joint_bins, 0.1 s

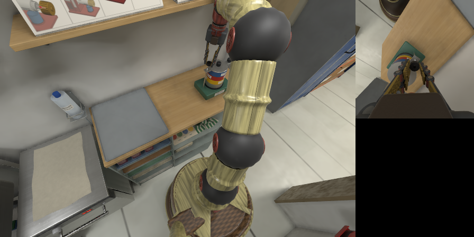R joints 32 16 15 75 2 71 -165, 579 -326 259, 5 0 -100, 74 67 4, 28. Torso joints 178. Base. Camera 39 155 775, 47 -24 -85, -46 -89 0

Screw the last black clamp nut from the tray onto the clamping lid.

128 128 129 129 129 127 127 0 128 128 128 128
